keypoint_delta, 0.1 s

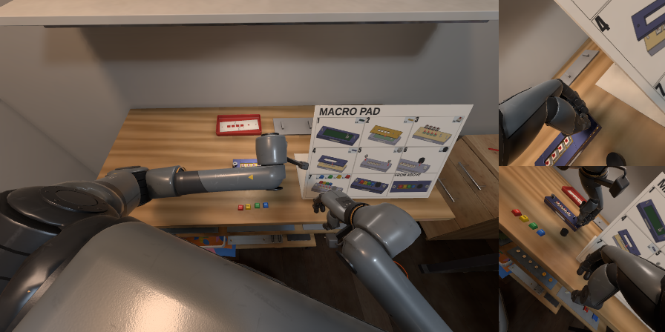R 213 542 188, 1 100 -5, -16 5 99, 31, tips 17 23 123, 26 71 125, 6 71 125, -13 40 67. L 96 554 387, 0 100 0, -27 0 -96, 8, tips 17 -34 124, 25 -59 125, 6 -58 124, -13 -40 63. Head 22 56. Camera 595, 0 83 56, 100 0 0

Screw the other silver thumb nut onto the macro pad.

R500500500500500505501500496t500501500i500500500m500500500r500499499 L500501500502500507498500493t500492498i500503499m500502500r500500498
